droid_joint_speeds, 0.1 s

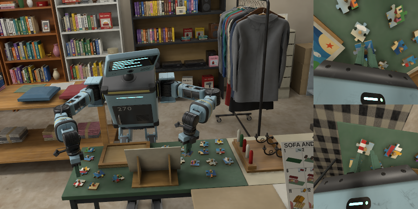R joints 119 26 -89 55 -92 88 -83, 670 -250 69, -1 0 -100, -93 -37 1, 26. L joints 122 57 -92 93 -81 90 71, 522 337 83, -13 -9 -99, -57 82 0, 11. Torso joints 332. Base. Camera 1976 233 962, -93 -3 -38, -1 100 -6

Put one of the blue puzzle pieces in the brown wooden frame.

[0.00, 0.00, 0.00, 0.00, 0.00, 0.00, 0.00, 0.76, -0.03, 0.05, 0.04, 0.60, -0.08, 0.14, -0.75, 1.00, 0.000, 0.000, 0.000, 0.00]
